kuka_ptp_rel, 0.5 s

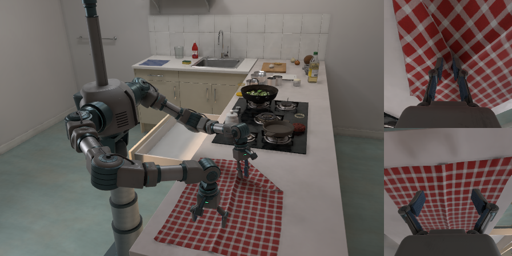R joints 87 45 -98 83 -91 79 -51, 553 -279 1010, 0 0 -100, -100 0 0, 96. L joints 49 22 -43 77 -133 93 -12, 588 168 942, 12 -12 -99, -70 -71 0, 22. Torso joints 478. Base. Camera 823 -1125 1792, -32 85 -42, 94 34 -4

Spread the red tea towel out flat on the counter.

L: PTP_REL {A1 -1.46, A2 1.04, A3 -0.09, A4 2.32, A5 -0.03, A6 0.07, A7 0.89}
L: GRIP(13.8)
